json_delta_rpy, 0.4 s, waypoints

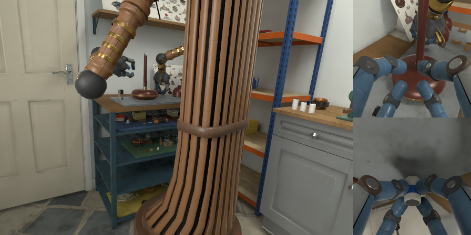R 638 -365 904, 29 -35 -89, 95 -2 32, 23, tips 0 -20 179, 21 0 179, 0 22 179, -21 -1 178. L 562 0 1067, 31 -90 -29, -60 -42 68, 29, tips 0 24 179, 25 0 179, 0 -24 179, -24 0 179. Base. Camera -639 834 1123, 66 -71 -24, -73 -69 6

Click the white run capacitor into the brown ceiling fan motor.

{"right": {"position": {"x": -5.9, "y": 6.3, "z": 54.3}, "rotation": {"roll": 0.5, "pitch": 1.5, "yaw": 2.8}, "grip": 0.04, "thumb": {"thumb_x": 0.0, "thumb_y": 6.0, "thumb_z": -3.0}, "index": {"index_x": -9.0, "index_y": -0.9, "index_z": -4.0}, "middle": {"middle_x": 0.0, "middle_y": -8.0, "middle_z": -4.0}, "ring": {"ring_x": 6.0, "ring_y": 1.0, "ring_z": -3.0}}, "left": {"position": {"x": -0.2, "y": -0.2, "z": 0.1}, "thumb": {"thumb_x": 0.0, "thumb_y": -0.9, "thumb_z": -0.5}, "index": {"index_x": 0.5, "index_y": 0.2, "index_z": -0.8}, "middle": {"middle_x": 0.7, "middle_y": 0.4, "middle_z": -0.6}, "ring": {"ring_x": 0.1, "ring_y": 0.4, "ring_z": 0.1}}}
